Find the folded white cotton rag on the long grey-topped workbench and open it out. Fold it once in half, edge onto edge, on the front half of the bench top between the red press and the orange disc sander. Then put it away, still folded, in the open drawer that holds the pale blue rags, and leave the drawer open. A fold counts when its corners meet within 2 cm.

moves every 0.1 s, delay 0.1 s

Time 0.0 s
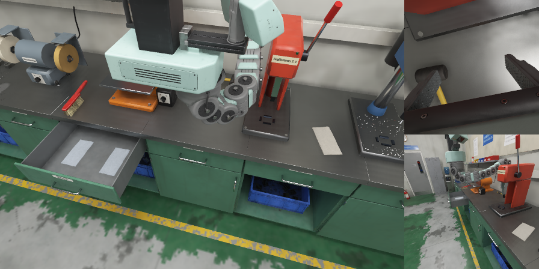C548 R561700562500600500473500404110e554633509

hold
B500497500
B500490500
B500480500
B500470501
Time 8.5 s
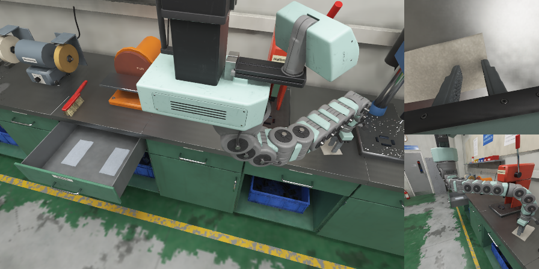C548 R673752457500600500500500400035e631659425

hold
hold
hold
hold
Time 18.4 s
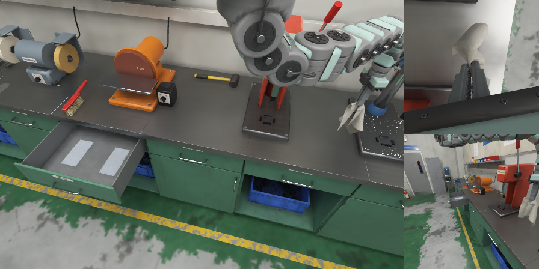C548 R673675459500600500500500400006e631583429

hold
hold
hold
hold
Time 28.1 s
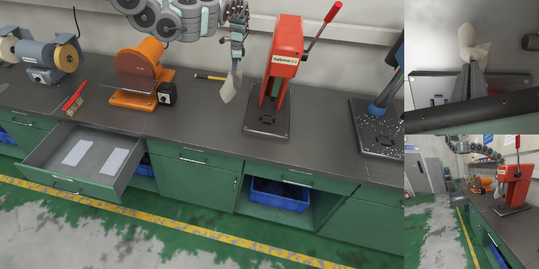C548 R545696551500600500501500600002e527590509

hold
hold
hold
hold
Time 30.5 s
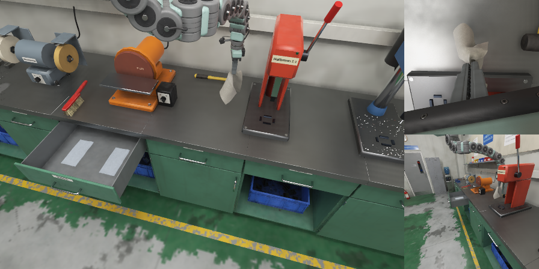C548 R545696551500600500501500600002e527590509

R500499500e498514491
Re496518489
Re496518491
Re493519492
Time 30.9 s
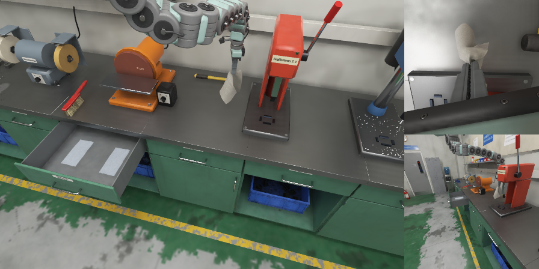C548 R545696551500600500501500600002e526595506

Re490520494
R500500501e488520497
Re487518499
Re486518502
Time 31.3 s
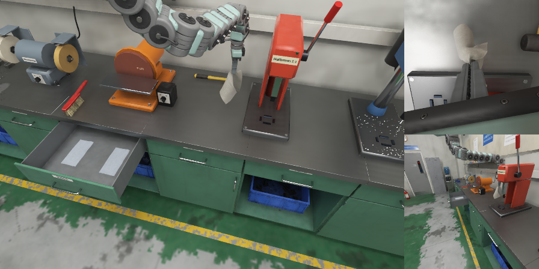C548 R545696551500600500501500600002e521605504

Re484518504
Re483517506
Re484515507
Re484515508
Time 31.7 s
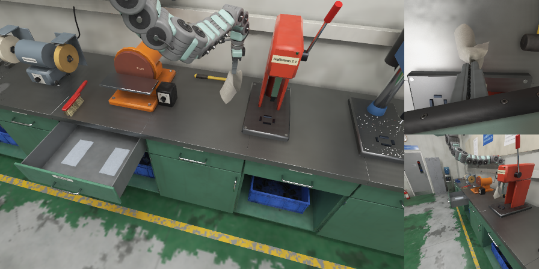C548 R545696551500600501501499600002e515612506

Re487513508
Re490511508
R500501500e491512508
Re491511506
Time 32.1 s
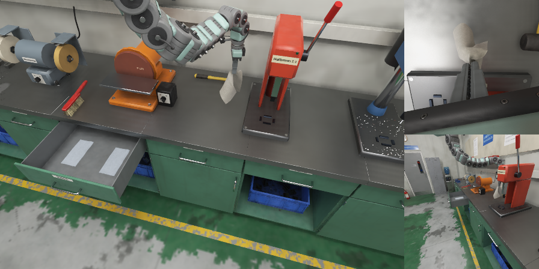C548 R545696551500600500501500600002e511616508

Re494510506
hold
hold
hold
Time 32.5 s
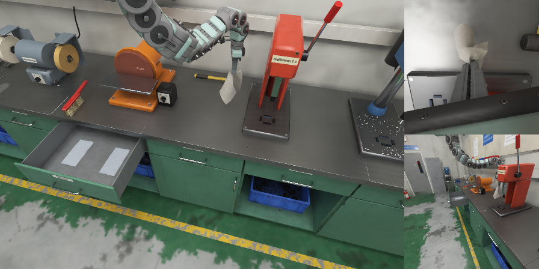C548 R545696551500600500501500600002e508620510

R500500500e499510501
Re499511501
hold
hold
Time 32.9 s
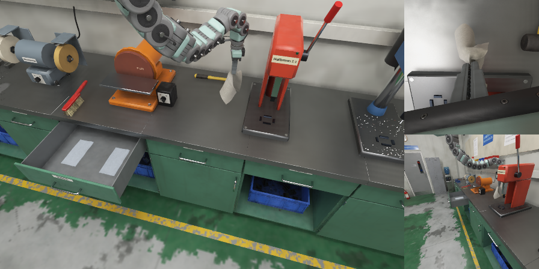C548 R545696551500600500501500600002e508623511

hold
hold
hold
hold
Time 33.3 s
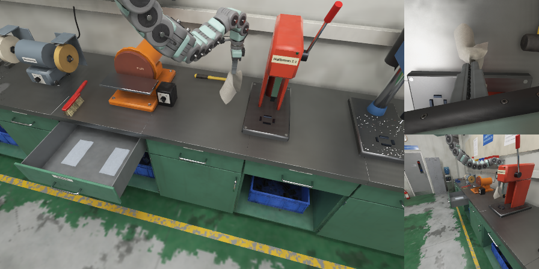C548 R545696551500600500501500600002e508622511

hold
hold
hold
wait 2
R492512489500508500500
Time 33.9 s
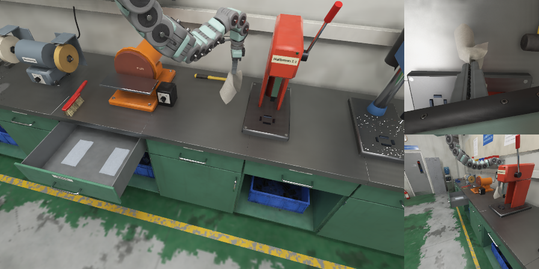C548 R545696551500600500501500600002e508623511

R485525478500517500500
R480533472500520500500
R482530475500521500500
R481532476499521500500
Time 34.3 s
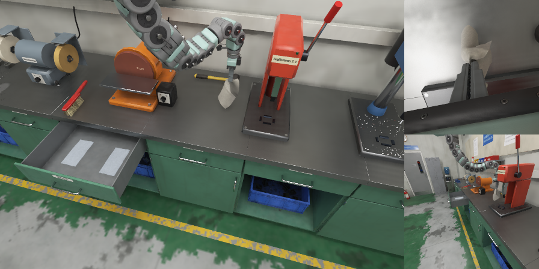C548 R539706542500600501524499597002e500631506

R483531477499521500500
R480532476500520500500
R480530474500520499500
R477528473501521499500
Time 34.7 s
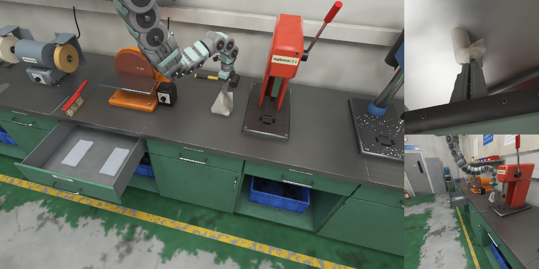C548 R531719532500600500553500585002e490642499

R476524475502522499500
R474521475503523498500
R474516475504525497500
R472515475504525497500e453509481
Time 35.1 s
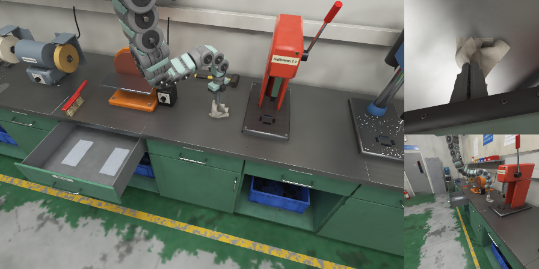C548 R520730519504600505581494559002e470652487

R471514476505525497500e452504483
R471515476505525497500
R472515476504524497500
R471516477504518497500
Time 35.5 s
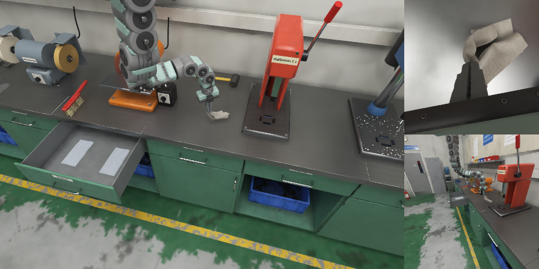C548 R507736509510599510596488525002e450653479

R470516478504512496500
R468517478504507496500
R468517480504504495500e458499478
R468519480504502495500e460500477
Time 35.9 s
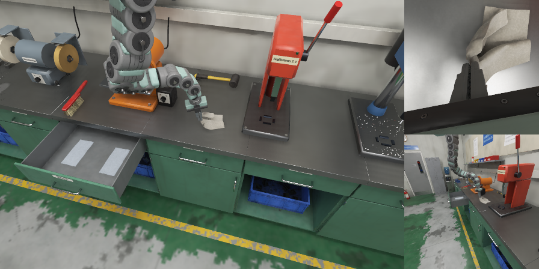C548 R496742501516598513598482513002e437653472

R469520480504501495500e464502475
R474519482504501495500e469503476
R476516485504502496500
R486509492
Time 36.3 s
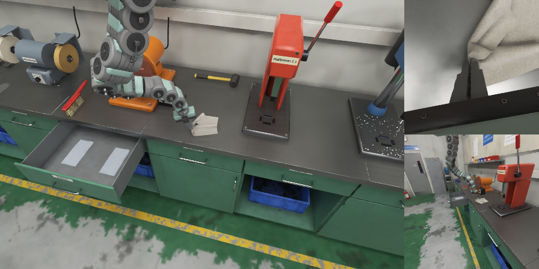C548 R483750493523596519596475509002e422654462

hold
hold
hold
hold
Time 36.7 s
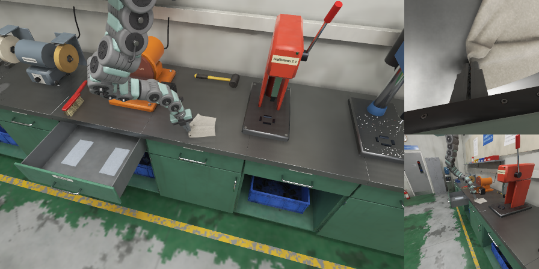C548 R481752492524595520596474508002e418655459

hold
hold
R500501500
hold
hold
hold
R500500500500500500524
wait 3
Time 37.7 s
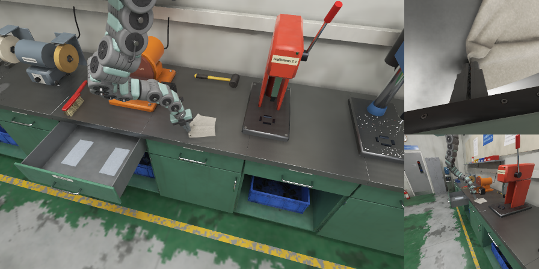C548 R481752492524595520596474508006e418655459

hold
hold
hold
hold
R499494499500500500504
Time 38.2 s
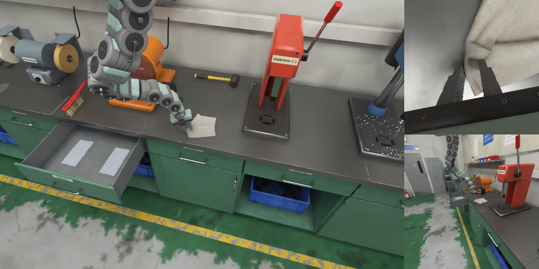C548 R481752492524595520596474508026e418655459

R498483497
R500476497499496500510
R504476498497490500500
R511480500496483501508e513499494
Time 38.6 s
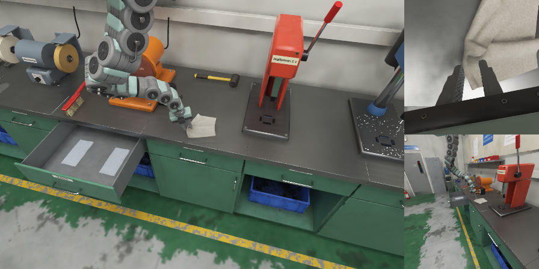C548 R480746491523595520596474510032e417651458

R514486503494477502500e524511492
R518491506493473501505e532518492
R519493506493472501500
R520494506493472502505
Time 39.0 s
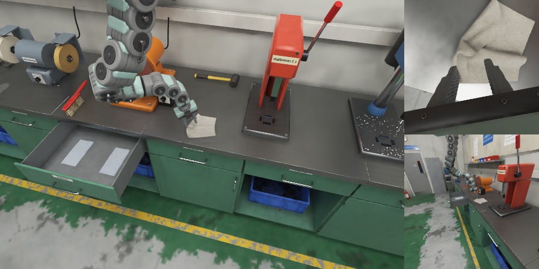C548 R486739492517597518588477541045e425654455

R521493505493472502500
R522493503492472502504
R522493503493472502500e543507507
R522493503493472502505
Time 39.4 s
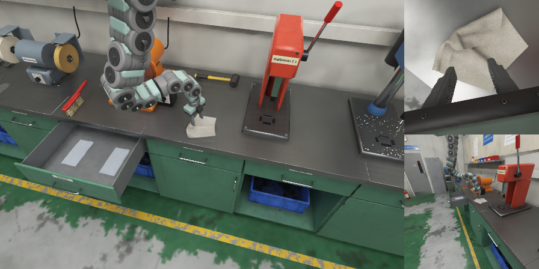C548 R495736494508599513565484575054e443660454

R523494503493473502500
R523494503493473502505
R523493504493473502500
R517494503494479502500
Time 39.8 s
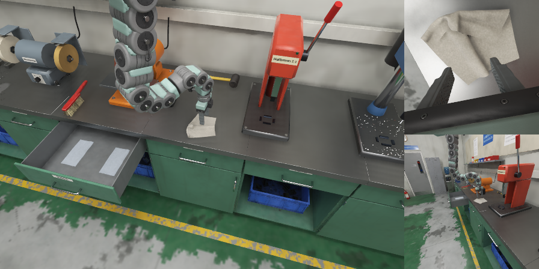C548 R505733495502600505529494595064e461661457

R508497501497489501500
hold
R499500499
hold
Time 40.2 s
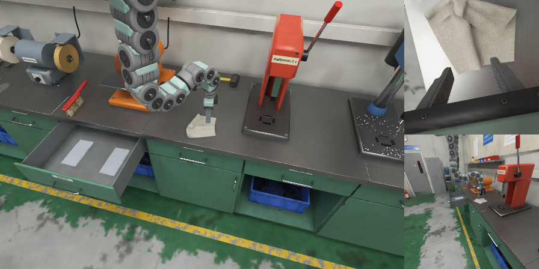C548 R509732496500600500510500600064e469661459

R501511501500500500492
R503531501500499500500e500510502
R504541500e501513501
R503540499501499499500e501512499
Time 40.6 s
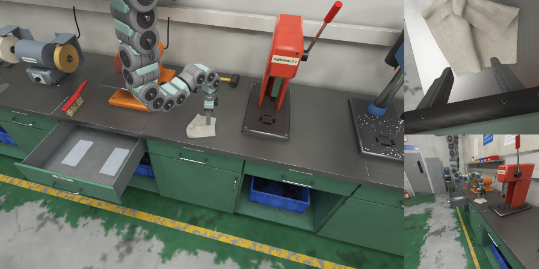C548 R510738496500600500509500600064e470662459

R502532500
R501524501
R500516501
R501506501501500499500
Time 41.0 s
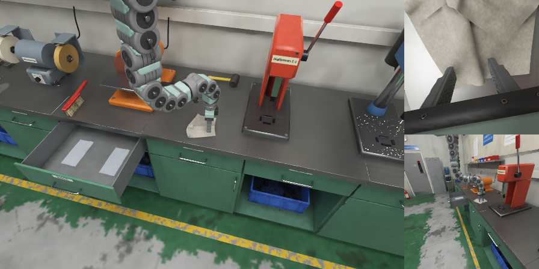C548 R510753496499600499508501600056e471667460

hold
hold
hold
hold
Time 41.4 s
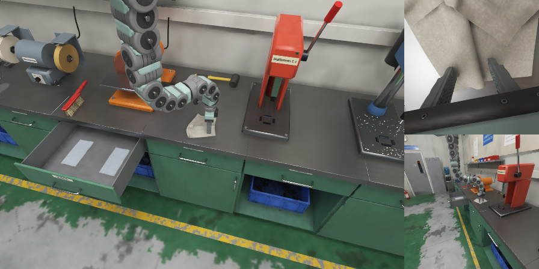C548 R510754496500600500508500600056e471667459

R500501500
R500502500
hold
R500501500
R500502500
R500502500500500500540
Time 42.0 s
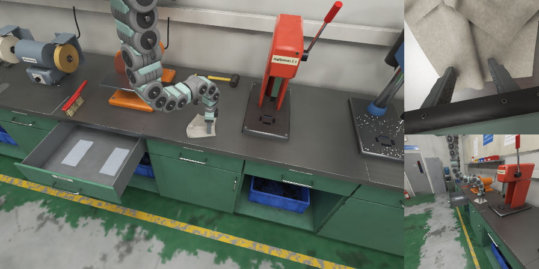C548 R511755496500600500508500600056e471667459

R500501500500499500540
R500501500500499500540
R500501499500500500540
R499501499500500500540
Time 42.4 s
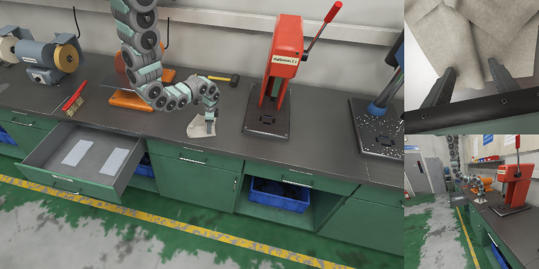C548 R511755496500600500507500600062e471667460

R499501499500500500537
hold
hold
hold
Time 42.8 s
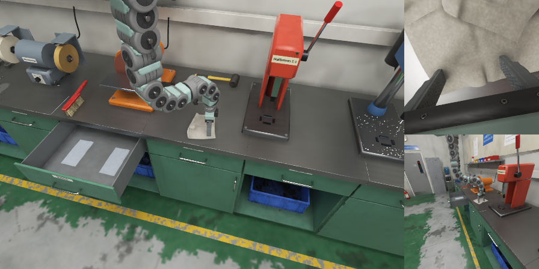C548 R511755496500600500508500600102e471667460

hold
hold
R496484500500502500500
R493470501500506500500
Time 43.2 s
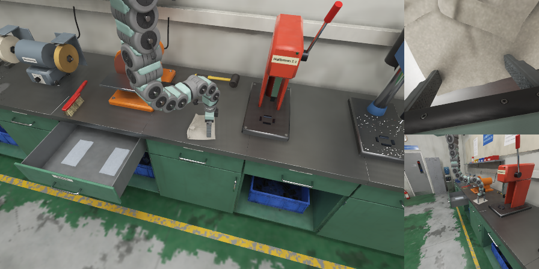C548 R510754496500600500508500600108e471667460

R494473502501515500500
R495484500500524501500
R494489499499528501500
R492490499499529501500
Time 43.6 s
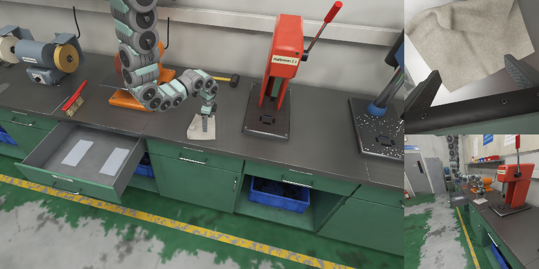C548 R507743496500600500538499593108e465664461

R491490499500530500500e482493513
R492490501500530500500
R492490502500529500500
R492489502500528500500
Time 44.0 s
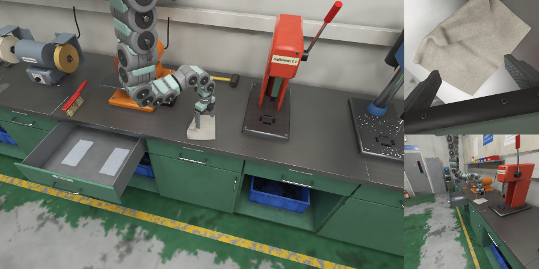C548 R504739496500600500570499571108e459661465

R491490501500529500500
R491491502500529501500
R491491501499529501500
R492490500499529500500e485488514
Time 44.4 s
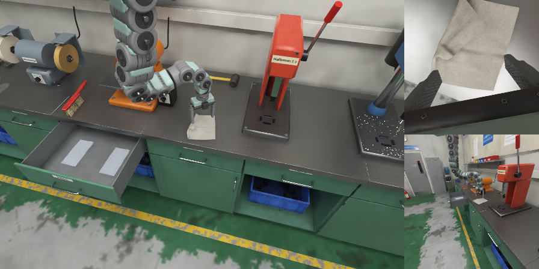C548 R500735497500600500595500530108e451657471

R492490499500529500500e485486514
R491491499500528500500
R491491500499528500500
R490491500499527501500
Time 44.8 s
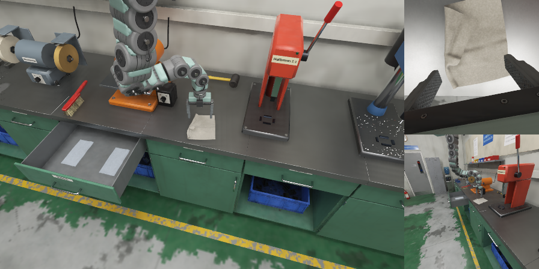C548 R496730496501600500599499487108e445651476

R494494500500517501500
R498498499
hold
hold
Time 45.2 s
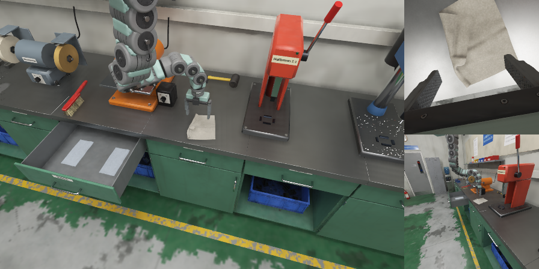C548 R495729496500600500596500472108e444649477

R505505503500500501460
R510509506500500501460
R512509509501500502460
R510509510501500502500
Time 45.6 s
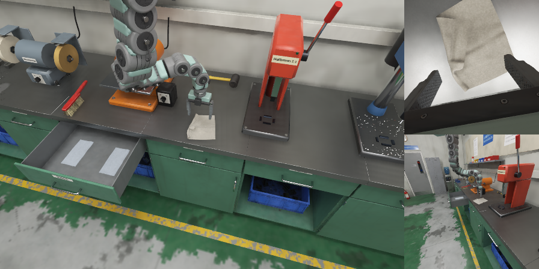C548 R497731498499600500596501473108e447650478

R511508511501501502460
R510509512501501502460
R510509512501500502460
R510509512501500502460
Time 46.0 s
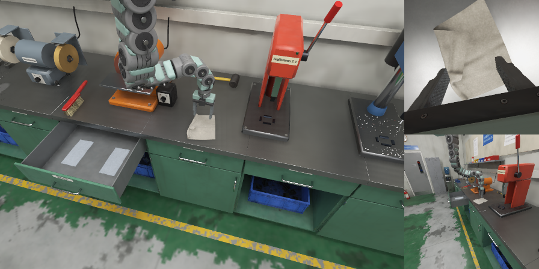C548 R502736503495600501596505472071e456652482

R510510511501500502460
R511510511502501501460
R511511510501501501460
R509513509501500502463
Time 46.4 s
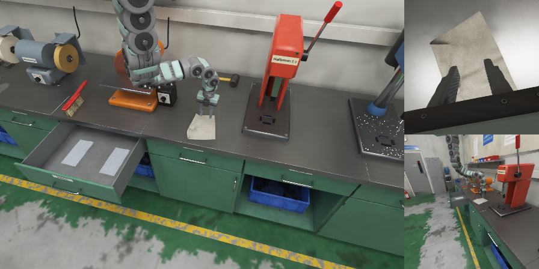C548 R506741508492600502595508471035e464653485

R509514507501500502500
R506516505
R506515505
R503516503
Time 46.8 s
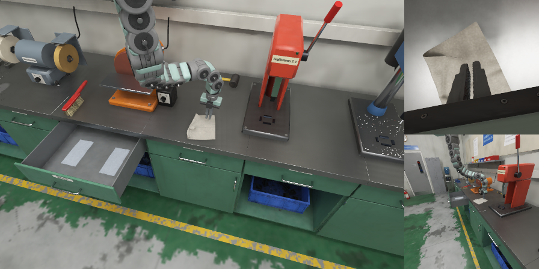C548 R510748511490599502595510471003e471656485

R502516501501501500500
R500516500
R500510500501500500500
R499503500
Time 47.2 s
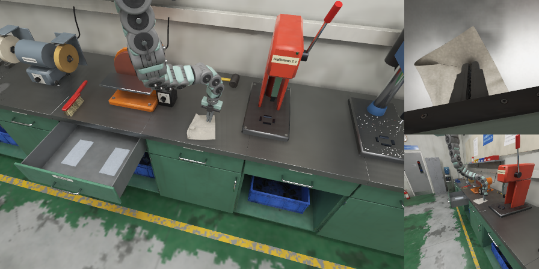C548 R510754511490599503595510471003e474658484

hold
hold
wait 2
R500501500
hold
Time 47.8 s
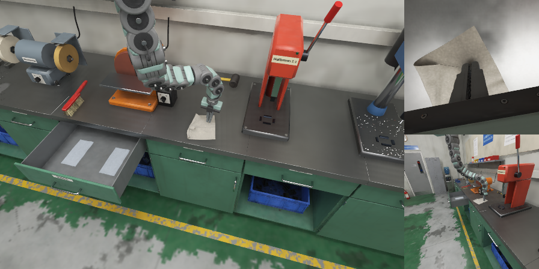C548 R510754511490599503595510471003e473658483

R500501500
hold
R500502500
hold
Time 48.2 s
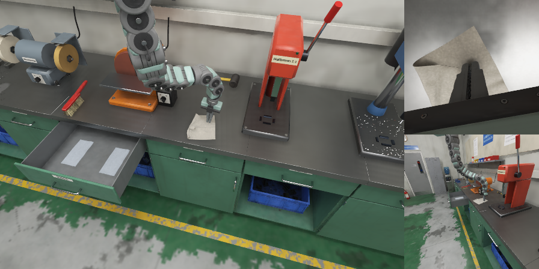C548 R510754511490599503595510471003e474658483

R498501500500500499514
R495501502
R492501503499500498527
R493501502499500497500
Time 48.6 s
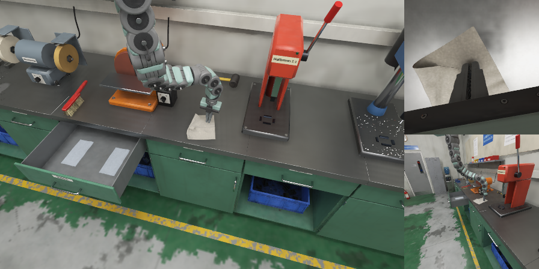C548 R508754512492600502595509471011e471658484

R493501502499500496532
R494501502
R494501502500500498527
R495501502500500498500
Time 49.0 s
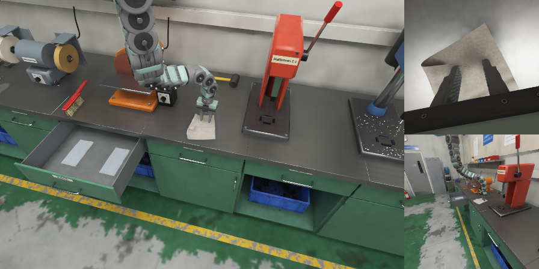C548 R505754513495600502596505471042e466658484

R494501502499500498522
R495501502
R494501502500500499518
R493501502
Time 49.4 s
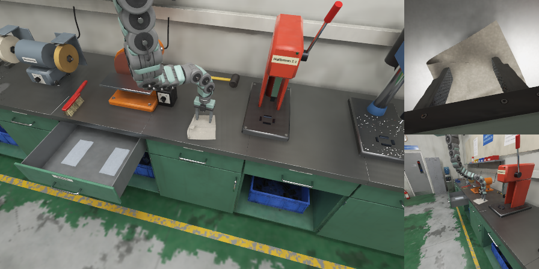C548 R503754514498600501596503471073e463658485

R492501502500500500518
R493501502
R492501502500500500517
R492501502
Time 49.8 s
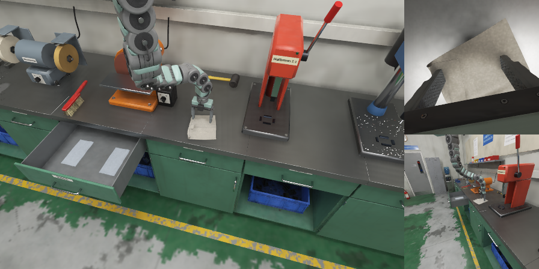C548 R500754514498600501596502471099e460658485

R493501501
hold
hold
hold
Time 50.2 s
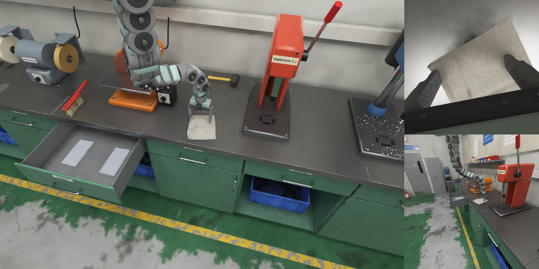C548 R498754515499600501596501471108e457658485

R499499500
R497498501
R491498503
R486499505
R483500505
